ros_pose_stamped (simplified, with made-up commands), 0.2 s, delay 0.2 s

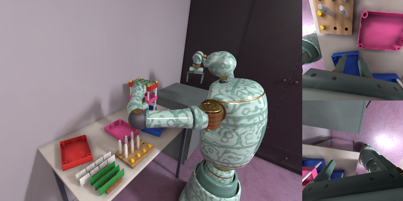R 398 -384 302, 0 1 -100, -94 -34 0, 110. L 527 196 152, -2 -9 -100, 98 -20 0, 36. Base. Camera -13 863 679, 52 -75 -42, -81 -58 4
right_pose: {position: {x: 0.3983, y: -0.3838, z: 0.3021}, orientation: {x: -0.820, y: 0.573, z: 0.003, w: 0.001}}
right_gripper: {position: 0.1100}
left_pose: {position: {x: 0.5269, y: 0.1960, z: 0.1516}, orientation: {x: 0.774, y: 0.632, z: -0.034, w: 0.028}}
left_gripper: {position: 0.0358}
base: {forward: 0.0000, left: 0.0000, turn_left: 0.000}

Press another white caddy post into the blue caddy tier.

right_pose: {position: {x: 0.3983, y: -0.3838, z: 0.3022}, orientation: {x: -0.820, y: 0.573, z: 0.002, w: 0.001}}
left_pose: {position: {x: 0.5054, y: 0.2884, z: 0.1500}, orientation: {x: 0.836, y: 0.548, z: -0.005, w: -0.002}}
